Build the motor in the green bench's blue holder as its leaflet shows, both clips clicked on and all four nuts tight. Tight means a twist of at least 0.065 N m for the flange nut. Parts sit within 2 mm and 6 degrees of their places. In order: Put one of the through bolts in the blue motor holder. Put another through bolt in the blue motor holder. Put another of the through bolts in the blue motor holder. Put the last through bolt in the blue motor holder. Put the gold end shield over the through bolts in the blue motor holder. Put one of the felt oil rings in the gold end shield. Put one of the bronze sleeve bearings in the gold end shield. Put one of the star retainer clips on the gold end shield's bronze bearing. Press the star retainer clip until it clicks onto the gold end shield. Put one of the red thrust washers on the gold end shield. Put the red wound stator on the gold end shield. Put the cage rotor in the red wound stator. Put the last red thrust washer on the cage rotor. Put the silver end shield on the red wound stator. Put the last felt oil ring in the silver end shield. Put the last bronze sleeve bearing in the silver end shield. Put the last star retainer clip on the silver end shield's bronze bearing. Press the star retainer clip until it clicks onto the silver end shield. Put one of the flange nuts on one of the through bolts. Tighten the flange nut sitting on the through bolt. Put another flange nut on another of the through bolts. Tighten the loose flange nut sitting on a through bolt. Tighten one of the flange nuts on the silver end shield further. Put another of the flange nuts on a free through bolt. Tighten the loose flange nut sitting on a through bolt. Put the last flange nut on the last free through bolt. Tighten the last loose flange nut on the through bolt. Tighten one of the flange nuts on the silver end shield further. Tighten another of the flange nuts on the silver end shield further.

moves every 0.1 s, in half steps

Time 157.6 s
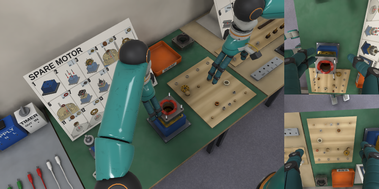C556 R563650374499600501418500443126t500425645i512574647m488574647e633614388 L488651339501600501444500583072t500546645i512457647m488457646e481612268

L391502459499500501500t500497500i500511500m500511500
L390502461t500494500i500505500m500505500
L392502462t500492500i500504500m500504500
L393504461t500497500i500503500m500503500
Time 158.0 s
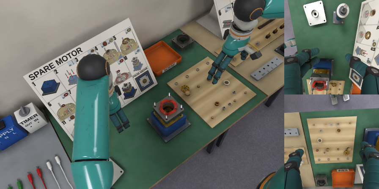C556 R563650374499600501418500443126t500425645i512574647m488574647e633614388 L464652330501600501444500583057t500539645i512465647m488465647e475613260

L393504461499500501500t500487498i500513498m500513498
L396502461t500498500i500502500m500502500
L406504464t500486498i500508499m500508499
L438518477t500502501i500494501m500494501
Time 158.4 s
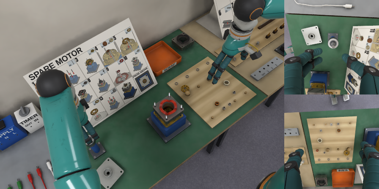C556 R563650374499600501418500443126t500425645i512574647m488574647e633614389 L443653322501600500443500582041t500530644i512472646m488472646e474615258

L470530489
L489524498
hold
L501500501i500499500m500499500
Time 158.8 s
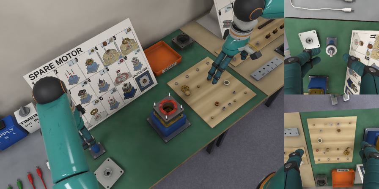C556 R563650374499600501418500443126t500425645i512574647m488574647e633614389 L440657321500600500444500583051t500535646i512466647m488466647e473617257

hold
L500502500
L501516501
L503532500
